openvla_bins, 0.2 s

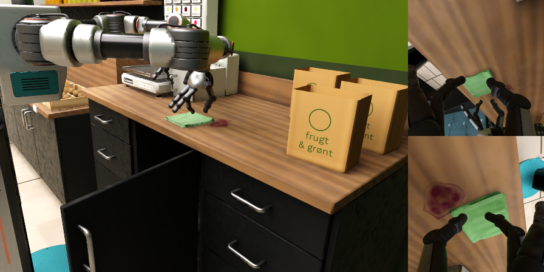R -18 -100 1219, -7 91 42, -93 9 -36, 33, tips 0 -26 145, 23 102 129, 0 24 146, -23 103 129. L -108 -233 1375, 1 99 12, 99 -2 15, 39, tips 0 29 145, 23 -102 129, 0 -28 147, -23 -102 129. Base. Camera 1264, 2 -94 -34

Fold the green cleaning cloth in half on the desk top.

111 138 114 120 146 129 67 128 128 128 128 128 128 128 128 128 128 128 128 113 116 129 136 182 142 92 128 128 128 128 128 128 128 128 128 128 128 128 128 128 128
